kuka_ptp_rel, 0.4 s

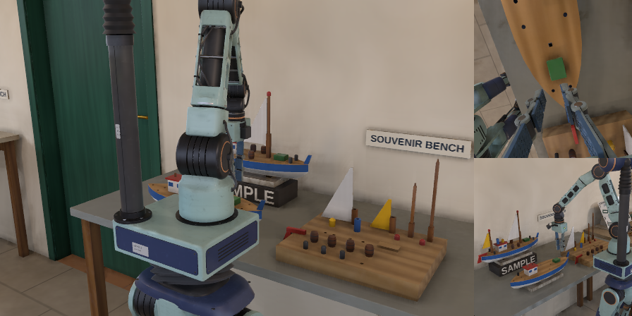R joints -16 15 11 121 -4 43 -62, 387 167 152, 0 0 -100, 100 1 0, 29. Torso joints 446. Base. Camera -812 -680 609, 79 55 -26, 57 -82 -1

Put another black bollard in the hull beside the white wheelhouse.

PTP_REL {A1 10.82, A2 -3.36, A3 -3.34, A4 8.75, A5 1.51, A6 -5.67, A7 -14.87}
GRIP(28.6)
